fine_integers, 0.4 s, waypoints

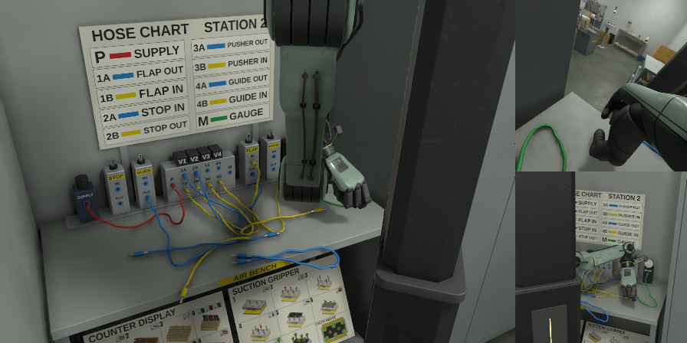R 35 -494 55, -12 -17 -98, -82 58 0, 13, tips 22 34 129, 23 79 130, 8 52 90, -14 48 79. Base. Camera -57 642 733, 28 -84 -46, -95 -32 0
3504,-49373,5522,13600,-26224,1379,1309,2219,3364,12895,2311,7925,13047,810,5241,8956,-1364,4794,7948,0,0,0

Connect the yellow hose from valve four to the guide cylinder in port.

8098,-51270,11046,14694,-24197,3196,581,2224,3855,12899,2411,7425,13047,810,5245,8911,-1366,4795,7891,-2,0,3
